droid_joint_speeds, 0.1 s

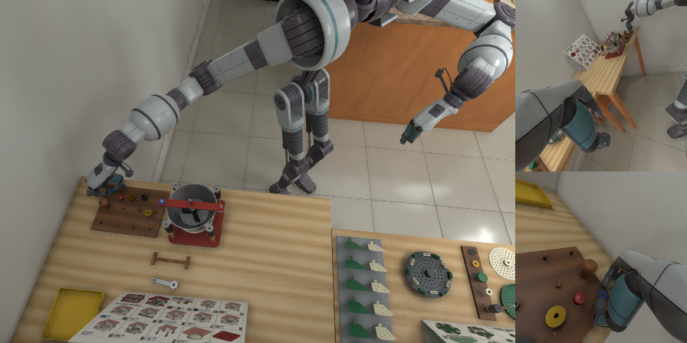R joints -33 17 82 88 27 -63 36, -204 -937 14, 0 -2 -100, -26 -96 2, 16, tips 24 33 133, 25 84 135, 8 54 93. L joints 77 52 -75 133 85 -60 -15, 414 23 225, -2 -2 -100, 2 100 -2, 23, tips 21 -28 153, 22 -88 154, 9 -54 93. Torso joints 543. Base. Camera 552 -855 1113, -36 34 -87, 64 77 3

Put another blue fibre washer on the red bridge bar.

[0.00, 0.02, -0.01, -0.06, 0.07, -0.03, -0.03, 0.87, 0.000, 0.000, 0.000, 0.000, 0.000, 0.000, 0.000, 0.000, 0.000, 0.00, 0.00, 0.00, 0.00, 0.00, 0.00, 0.00, 0.80, 0.000, 0.000, 0.000, 0.000, 0.000, 0.000, 0.000, 0.000, 0.000, 0.000, 0.000, 0.000, 0.00]
